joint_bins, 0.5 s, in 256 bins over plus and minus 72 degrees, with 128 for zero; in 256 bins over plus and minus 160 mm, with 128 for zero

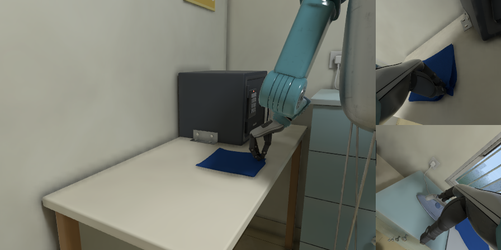R joints 120 1 -89 101 -101 93 -80, 403 76 1215, 0 0 -100, 100 0 0, 96, tips 15 -12 123, 21 106 124, 4 106 125. L joints -28 13 6 114 -20 -102 118, 147 421 767, -1 3 -100, 50 -87 -3, 0, tips 14 -37 126, 21 -49 125, 4 -50 127. Torso joints 384. Camera -757 176 1091, 84 50 -23, 51 -86 -1

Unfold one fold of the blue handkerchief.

128 128 128 128 128 128 128 255 128 128 128 128 128 128 128 128 128 125 129 131 136 129 123 125 0 128 128 128 128 128 128 128 128 128 128
